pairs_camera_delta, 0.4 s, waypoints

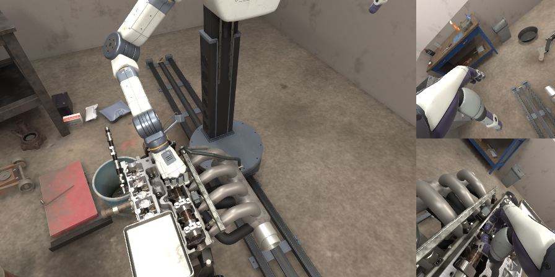R -99 139 874, 1 67 74, 64 56 -52, 0, tips 18 35 106, 19 55 107, 6 44 71, -10 40 63, -21 40 57. L 366 -229 500, 1 68 74, -44 -66 61, 96, tips 15 12 123, 21 -106 124, 4 -106 125, -13 -107 122, -28 -104 102. Base. Camera 1474, -1 -68 -74

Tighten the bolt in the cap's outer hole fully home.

R: position x=-2 y=+0 z=+1 rotation rx=+0.3 ry=+31.3 rz=+34.4 thumb thumb_x=+1 thumb_y=+7 thumb_z=-4 index index_x=+1 index_y=-6 index_z=-3 middle middle_x=+0 middle_y=+0 middle_z=-5 ring ring_x=+0 ring_y=+0 ring_z=-5 little little_x=+0 little_y=+1 little_z=-3 | L: position x=+0 y=+1 z=+0 | base forward=+0 left=+0 turn_left=+0.0
